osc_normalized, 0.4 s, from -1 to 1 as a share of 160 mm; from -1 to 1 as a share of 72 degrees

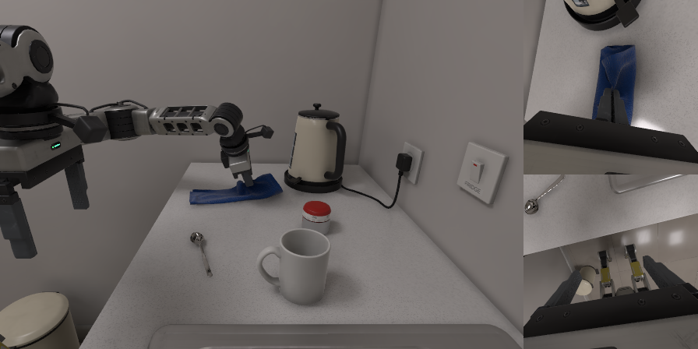R 340 10 1061, 0 0 -100, 0 -100 0, 110. L 594 409 957, 23 41 -88, 11 -91 -40, 2. Camera 607 -348 1275, 3 93 -37, 100 -2 2

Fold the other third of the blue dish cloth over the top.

[0.000, 0.000, 0.000, 0.000, 0.000, 0.000, -1.00, -0.002, 0.003, -0.116, -0.048, 0.090, 0.041, 1.00]
